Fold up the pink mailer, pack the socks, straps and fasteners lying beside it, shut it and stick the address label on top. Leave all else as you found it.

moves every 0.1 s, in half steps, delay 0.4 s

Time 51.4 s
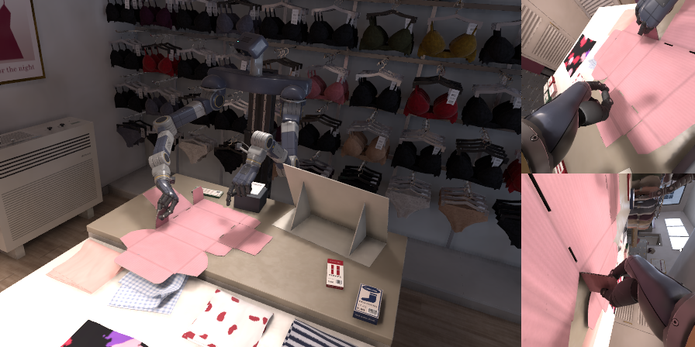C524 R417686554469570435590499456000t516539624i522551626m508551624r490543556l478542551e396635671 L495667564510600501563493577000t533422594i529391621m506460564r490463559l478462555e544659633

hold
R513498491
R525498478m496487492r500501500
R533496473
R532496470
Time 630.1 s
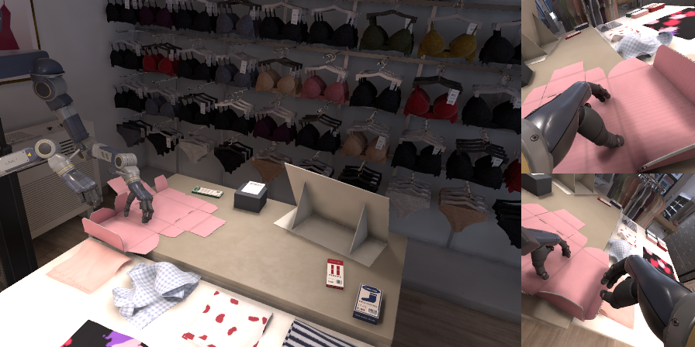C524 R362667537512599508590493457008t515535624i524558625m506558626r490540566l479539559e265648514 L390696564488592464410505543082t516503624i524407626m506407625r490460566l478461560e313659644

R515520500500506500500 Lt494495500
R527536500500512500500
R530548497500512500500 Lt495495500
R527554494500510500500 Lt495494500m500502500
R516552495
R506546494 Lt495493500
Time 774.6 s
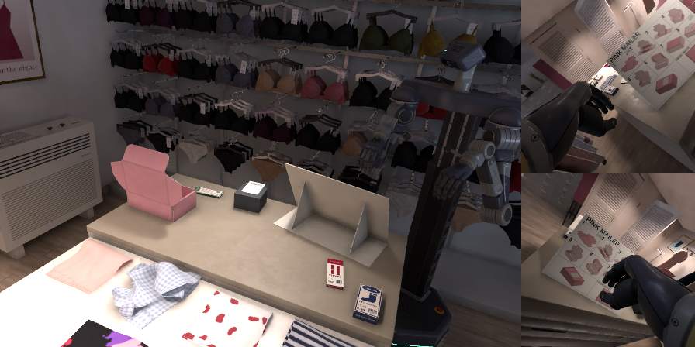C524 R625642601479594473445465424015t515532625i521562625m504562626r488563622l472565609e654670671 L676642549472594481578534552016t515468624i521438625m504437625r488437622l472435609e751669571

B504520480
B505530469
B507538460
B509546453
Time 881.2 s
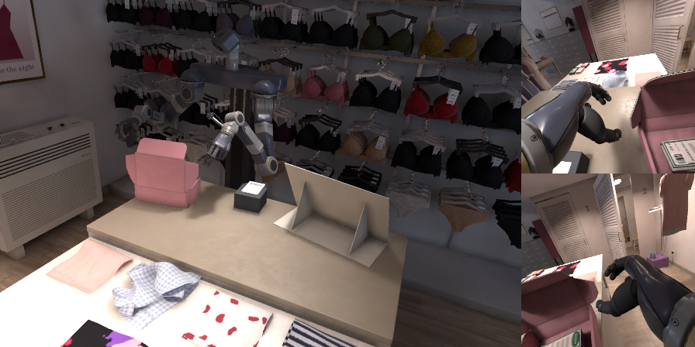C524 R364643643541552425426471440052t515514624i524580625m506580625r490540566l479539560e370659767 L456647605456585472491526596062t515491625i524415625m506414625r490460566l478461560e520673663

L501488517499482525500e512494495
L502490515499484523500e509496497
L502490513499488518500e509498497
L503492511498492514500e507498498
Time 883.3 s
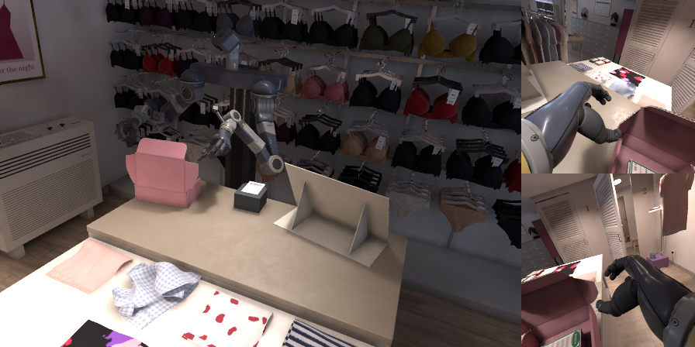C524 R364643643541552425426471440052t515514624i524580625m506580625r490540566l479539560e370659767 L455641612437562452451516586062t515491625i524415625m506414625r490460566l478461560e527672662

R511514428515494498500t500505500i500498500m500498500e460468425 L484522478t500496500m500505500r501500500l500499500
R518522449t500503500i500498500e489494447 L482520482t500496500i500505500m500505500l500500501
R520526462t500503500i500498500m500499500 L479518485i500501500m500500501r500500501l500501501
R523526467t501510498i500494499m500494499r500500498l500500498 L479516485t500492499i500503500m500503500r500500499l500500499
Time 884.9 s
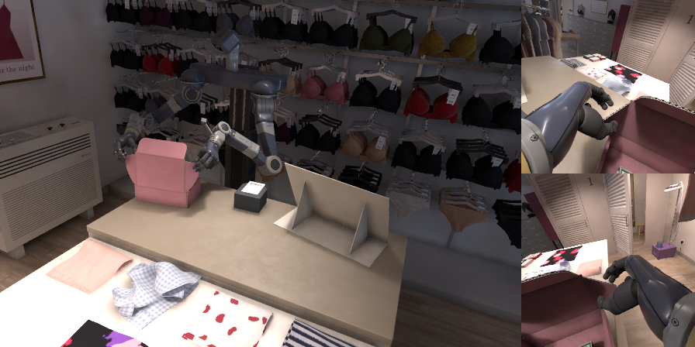C524 R371654614546563437429483432037t515521624i523572625m506573625r490540566l479539559e358654738 L443653601436561454453516587033t515476624i524428626m506428626r490460566l479461559e525672661

Rt500503500i500495500m500496500 Li500506500
Rt500504500i500495500m500496500 Lt500496500i500506500m500505500
Ri500495500m500496500 Lt500496500i500506500m500506500
Rt500504500i500495500m500496500 Lt500496500i500506500m500506500
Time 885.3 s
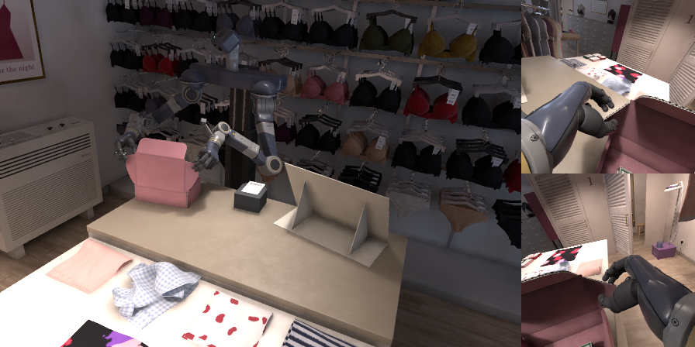C524 R371654614546563437429483432026t515526624i524566625m506568625r491540566l479539559e358654738 L443653601436561454453516587021t515471624i524436626m506434626r490460566l479461560e525672661

Rt500504500i500495500m500496500 Lt500495500i500506500m500506500
Rt500504500i500495500m500496500 Lt500495500i500505500m500506500
Rt499504500i500494500m500496500 Lt500499499i500502499m500501499
Rt499504500i500499499m500496500 Lt501490496i498507497m500504497r500500499l500500499
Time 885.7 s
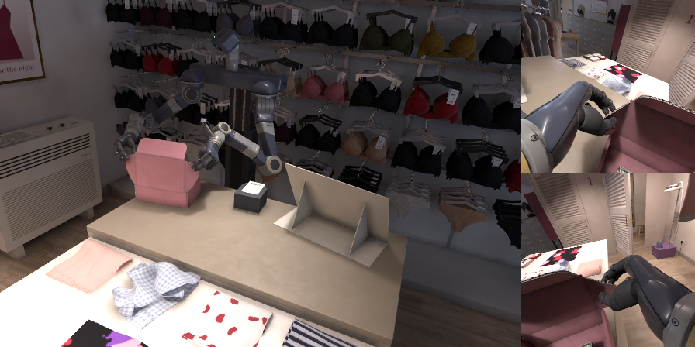C524 R371654614546563437429483432016t515530624i524559625m506563625r491540566l479539559e358654738 L443653601436561454453516587010t515467624i524443626m506441626r490460566l479461560e525672661

Rt500504500i500501499m500496500 Lt502479491i497512494m499508494r500500497l500500497
Rt500501500m500496500 Lt504470486i496513493m499511493
Rt500499500m500496500 Li497511494m499508495r500500497l501500497
R506498500502504499500t501504499i499499500m500499499 L499498502502496499500t504471487i497513493m499509495r500500497
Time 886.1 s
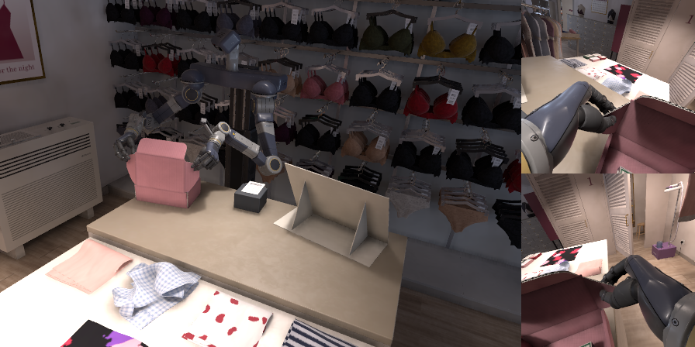C524 R371654614546563437429483432006t515535624i524554626m506558625r491540566l479539559e358654738 L443653601436561454453516587002t515464625i524447626m506448625r490460566l479461560e525672661

R515496500507514496500t502516495i498494498m500495497r499500498l500500498 L494496500506488500500m499510495r500500497l501499498
R523494501510524495500t503526489i497489495m499491494r500500497 L487494500508484500500m500511495r500500497l500499498
R529494502507530496500t504527487i498487494m499487493r500500497l501500497 L482492505506482502500
R534494504504530495500i498486494r500500497e525520466 L479492508503480503500m499511494r500499497l500500498
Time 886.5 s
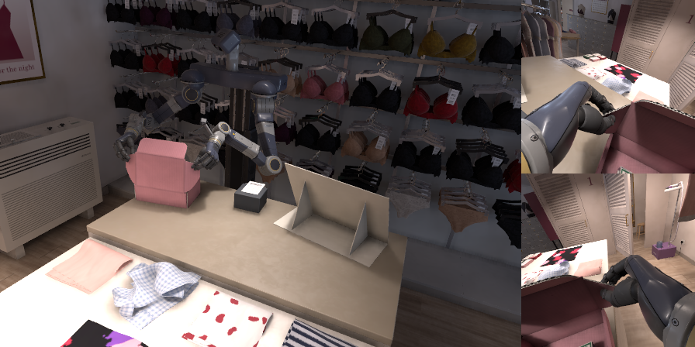C524 R371654614546563437429483432003t515537624i524555625m506554625r491540566l479539559e358654738 L443653601436561454453516587000t514462623i522449625m506450623r490460563l479461557e525672661

R539494503502524494500t503525488i497485493r500500497l501501497 L476496509503482503500
R535494500501516496500m498489494r500500497 L478498510503488503500i492515493r500499498l500499498
Rt500526487i496484493r500500497l500500498 Lm500508495
Rr500501497l500500498
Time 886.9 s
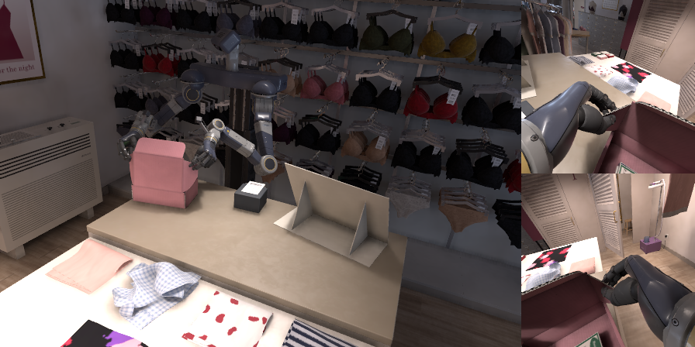C524 R373653614539565435420489441000t515541623i523554625m506553624r490540564l479539558e362658733 L441652600441564451445512582000t516462624i527450625m506450624r490460560l479460554e518669655

R512498502500498500500 Lr500499499l500499499
hold
Rm498490495r499501498l500501499 Lt499472487r499499499
R511500499
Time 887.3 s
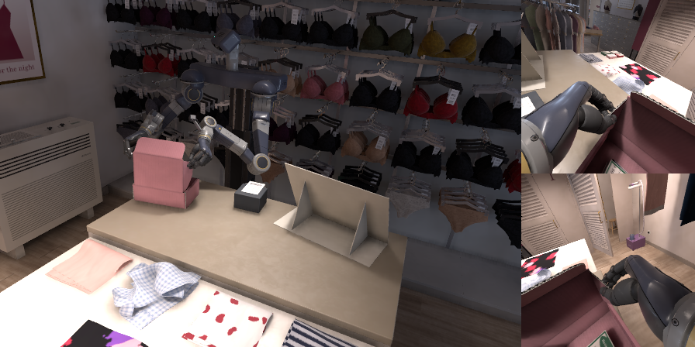C524 R378653614529565430411492456000t517540624i523555625m507552624r491540560l479540554e365660728 L438652601446564445434509575000t517462624i521447626m506451623r490459557l478459552e511667651

L498500501500504500500
R515498500500500500500t499526488m501492496r500502499l500501499 L501498498500506500500
R519498499500504500500 L503498490499510502500e518498497
R523498501500506500500 L503500484499512502500t499472487m497511494r500499500
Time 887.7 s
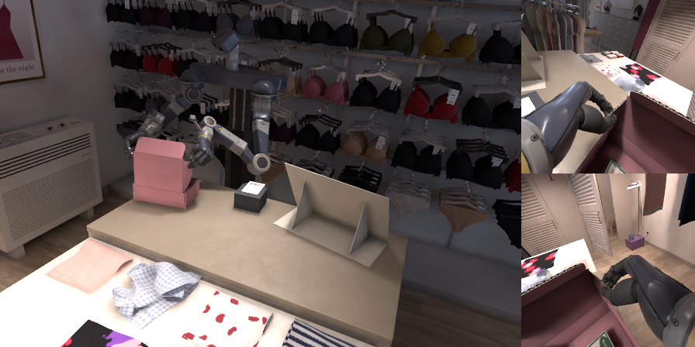C524 R378652615528565430410492456000t517541624i524555625m506552624r490541557l479540552e365660728 L438652601446564445434509575000t518462624i520448625m508450623r490458556l478458551e511667651

R525500499500508500500 L503500482500514500500
R527498500498510499500 L504498478500516500500
R530498499498510499500 L503496476499518502500t498472487
R530498499500510500500 L503498476499518502500
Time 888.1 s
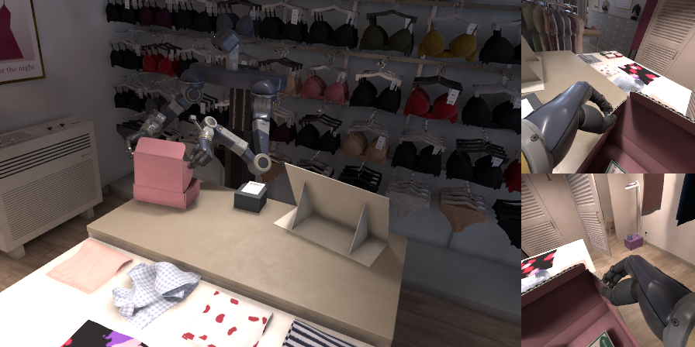C524 R378652615527565429409492459000t517540624i524555625m506551624r490543556l478542551e366660726 L438652600445564446436509576000t517462624i519448625m508450623r490458556l478458551e513667651

R530498499501510498500t498525487 L504498478499516502500
R527500500499508498500 L503498482499516502500t497472488
R525500501498506499500 L500498485499514502500
R523500501500504500500 L499500489499512502500
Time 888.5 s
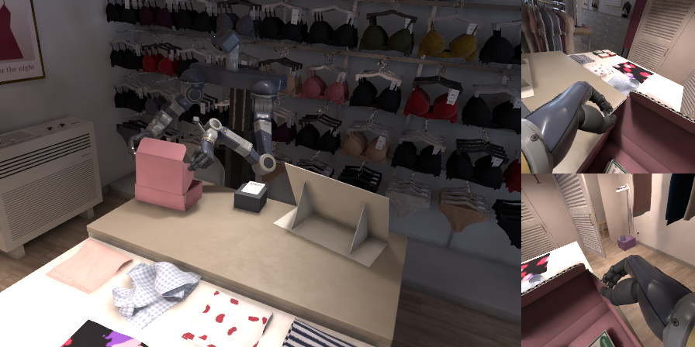C524 R382652615520565427406492467000t517541624i524556625m506552624r490543556l478542551e369661722 L440652595441564452443510582000t517462624i519448625m508450623r490457556l478458551e518667652

R519500499500502500500 L498500493
Rt497525488m499492496 L496500501501506502500t496473487m497512493
L494498505
R510498501
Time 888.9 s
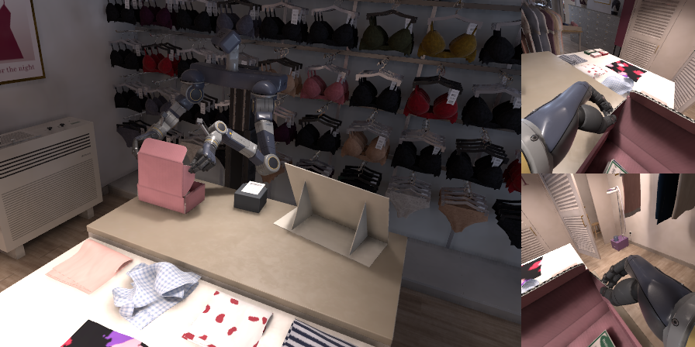C524 R385652615513565425403492476000t517540624i524555625m506552624r490543556l478542551e371662718 L441652590437564457451510587000t517462624i519448626m508450624r490457556l478458551e522667653

hold
hold
R522502490494500498500t496524489i497485494m500493497e503496489 L480502511499500504500t495475488i501516493
R533504481490504497500t495521490i497486494m500494497 L466504517497494510500t494477490i501514494m498511494
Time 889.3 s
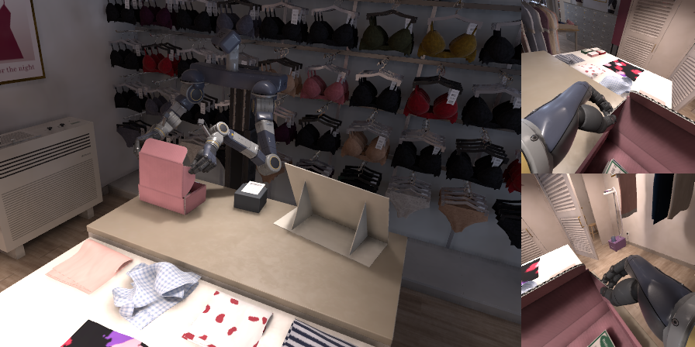C524 R386652615511565425403492479000t517540624i524555625m506552624r490543556l478542551e372662716 L442652588435564459453509588000t516462624i519448626m507450624r490457556l478458551e523667653

R542506479489502497500t495519492i497487495m500495498 L457506525497494511500t493479491i499511496m498510494e475502499
R553508485489498497500t501519492i497487495m499492495 L453506532495498511500t498479492i494513495m500505497
R553508497490496497500t500517493i497485495m499491495 L461508538495502509500t498481492
R554514508492492498500t499516493 L467512546495508509500m498508497
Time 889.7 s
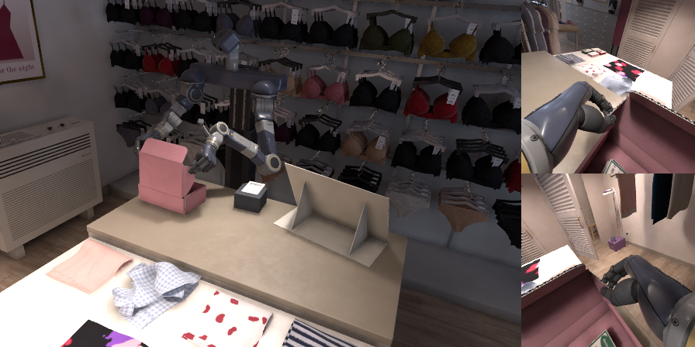C524 R387652614510564424402492480000t517540624i524556625m506552624r490543556l478542551e372662716 L441652588435563457452509587000t516462624i522447626m507450624r490457556l478458551e522667653

R550516515494488498500t497515494 L475516547497512510500t495483493
R544518520494486498500t497514494i498480494 L482518545498514508500i498521493
R540520520m500488495e509518534 L487520542t493484494
R540520520497486497500i498480494e509518534 L489524543499514504500
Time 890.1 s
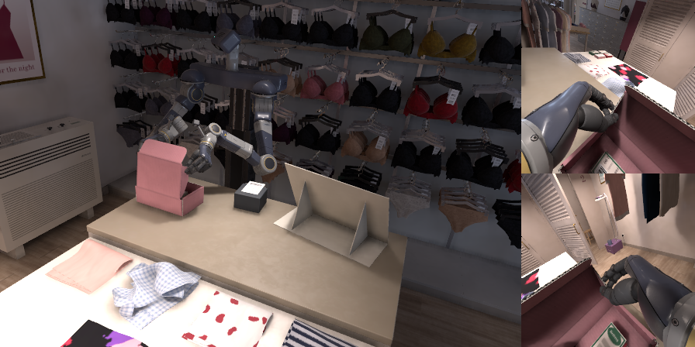C524 R391654613504558419401493490004t520542623i524564627m506557626r490543556l478542551e376664713 L437653590437558449442509581003t523462624i523440628m507447625r490457556l478458551e518668654

R536524519497484497500t496513495e512520541 L490530541498514506500t493485494
R532528518494484498500e516522549 L491532537498514508500
R526532516494486498500e519522554 L492534533498514506500e516524570
R523532515495486496500e520520552 L495534530498514506500e512522579
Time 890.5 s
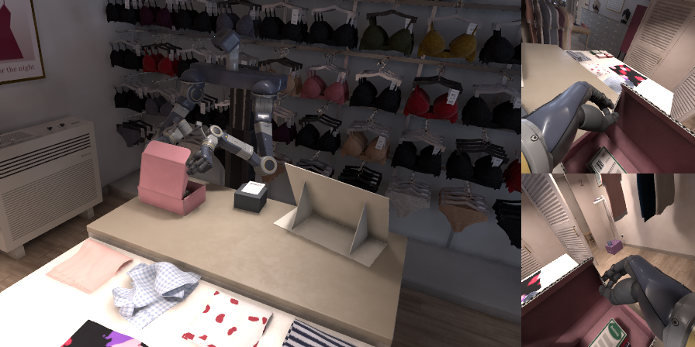C524 R394657618504555416401492490006t521542623i525567628m506558627r490543556l478542551e379668719 L438656597435554447441509581006t524461624i523436629m507445626r490457556l478458551e519673662

R519528512497486497500m498491495 L495532524e502518582
R517522507497488497500 L492526519501512504500e494512574
R515520507 L493522517e497508560
R514522508499488498500t500516493m500494497 L493518515499512504500e518502524
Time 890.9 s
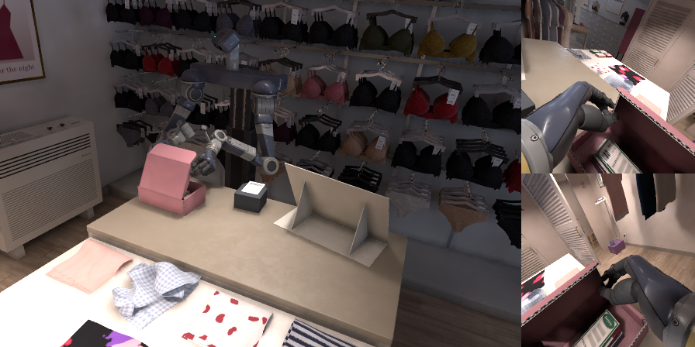C524 R397662623506551414401492488007t520540624i526567628m507557626r490543556l478542551e383673729 L440661602432550446442509581005t523462624i525435629m506448625r490457556l478458551e522678675

R512526510496488499500 L498524514498512506500t497483493i496522493m499506496e563486471
R511532512496488499500 L505532516498512506500e590474446
R507534512497488497500 L512534516499512504500e584468450
R500534513497490497500 L514534510501510504500t499483494m500505498e566472468
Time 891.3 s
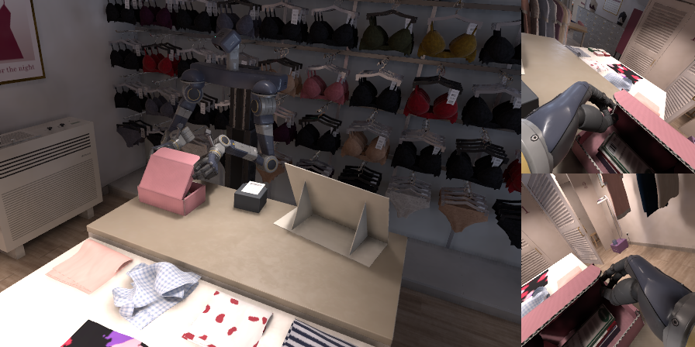C524 R397666626509548413401493486006t518540624i526566628m505555625r490543556l478542551e387675738 L442666605429547447444509583005t521462624i525436629m506449625r490457556l478458551e522681692

R498534514497492497500 L515532507501508504500
R497530511497494497500t502517493i496486495m500494498 L513528504499506504500t501482494i495516495
R496518507 L510516501t502481493i496514495
R494508505t503517493i497489497 L506506500t503481493i497511496m499506497
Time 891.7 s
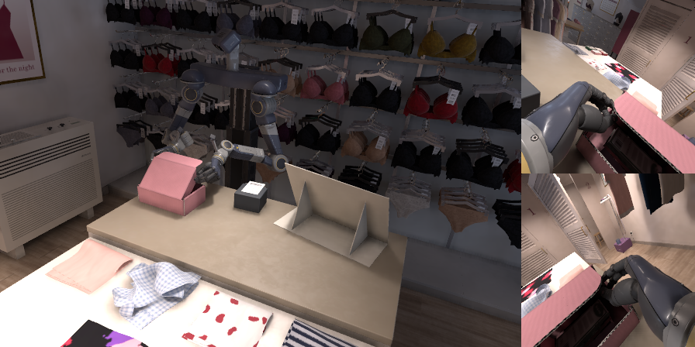C524 R397671629513544411402493482005t518539624i526563628m506555625r490543556l478542551e385675746 L445671607425543449447509585004t520463624i526439628m506449624r490457556l478458551e536677685

R494502505502498501500
L502502501
hold
Lt503481492
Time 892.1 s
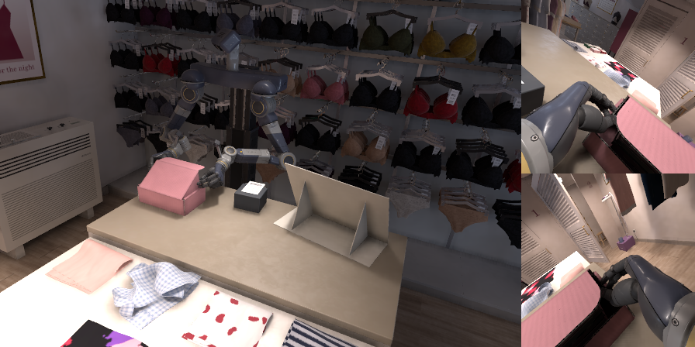C524 R396676631516541410402493480004t518539624i524559626m507555625r490543556l478542551e381672751 L448676607423540450449509586002t519464625i525444627m507449625r490457556l478458551e544673683

Rt501511496i499495498m500497498 Lt502488496i498506498m500504498
R496500501t500502500i500499500m500499500 Lt500498500i500501500m500501500
Rt500499500i500501500m500501500 L502498501t499501500i500499500m500499500
Rt500498500i500503500m500503500 Lt499502500i500497500m500497500
Rt499498499i500504499m500505500 Lt499503499i500496499m500495500
Rt498495499i499507499m500508500r500499501l500499501 Lt499505499i500490500m500491500r500501501l500501501
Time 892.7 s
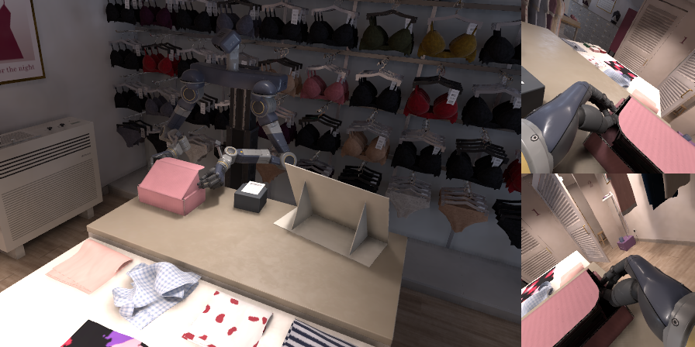C524 R395677631516541410402493479003t519538624i524558626m507554625r490543556l478542551e381672751 L448676607423540451450508586002t521464625i525445627m506449624r490457556l478458551e545673682

Rt496493499m500508500r500499502 Lt496508499i499491499m500489501r500502504l500500503
Rt496493500r500498506l501498505 Lt496505500i499495499l500501504
Rt497498500i500501500r500499504l501499504 Lt496500500r500501507l501503504
Ri500499500l501498504 Ll501502505
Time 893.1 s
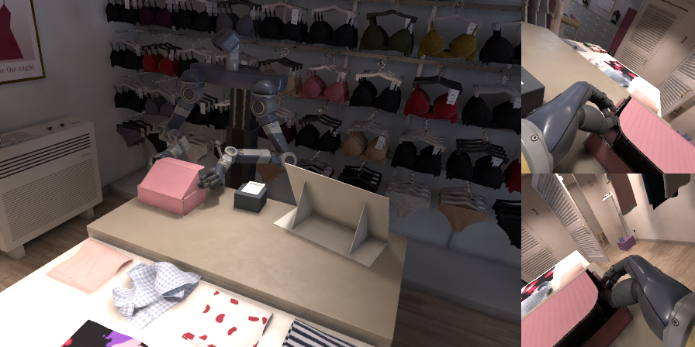C524 R395677631516542411402493479010t520534625i524560626m507557625r490543556l478542551e381672751 L448676607423541451450508586008t521468625i525442626m506447624r490457556l478458551e545673682

Rr500498503l501499503 Li500501500r500500504
R501498502r500498503 Lr500500502
R502496507r500499503l500500502 L504496507l500500501
R504494520 L516492522r500500501
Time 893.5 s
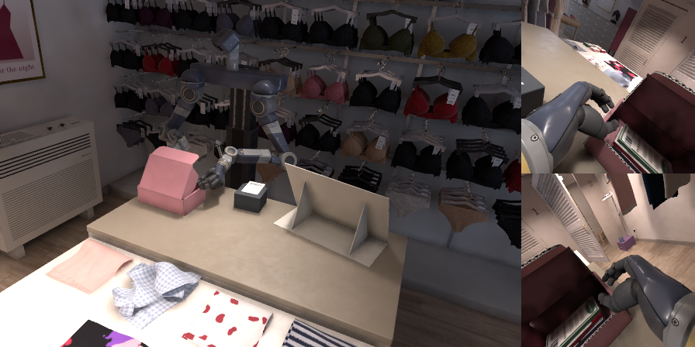C524 R395677631516542411402493479023t516527624i523566626m507564625r490541561l479540555e380672751 L448676607423541451450508586023t517473624i524435625m506436625r490460561l478460555e545673682

R504490535502498501500m500501500r500501501 L531486530501504498500t499501500i500499500m500498500
R499486544503494503500r500501501l500501501 L548476527499512489500l501500501
R490480545506490506500t500498500i500502500m500502500r500501501 L556466515499522481500t500503500i500497500m500496500
R480472540512482510500 L557458498500530473500i500497500
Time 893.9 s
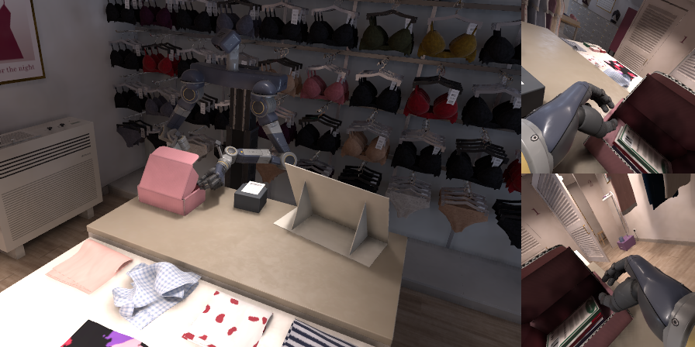C524 R395677631516542411402493479021t515528624i523565625m507565625r490539564l479538558e380672751 L448676607423541451450508586021t516472624i524435625m506436625r490460565l478461559e546673682

R471466533515476513500t500497500i500503500m500503500r500500501 L552454487499534468500t500503500i500497500m500497500e588380451
R465462527518474516500 L544454480495538467500t500503500i500496500m500497500e576362450
R463460524519470518500 L537456474491540466500i500498500m500498500e560360460
R471456520519468518500 L524464468485540468500t500506500i500495500m500495500e536372463
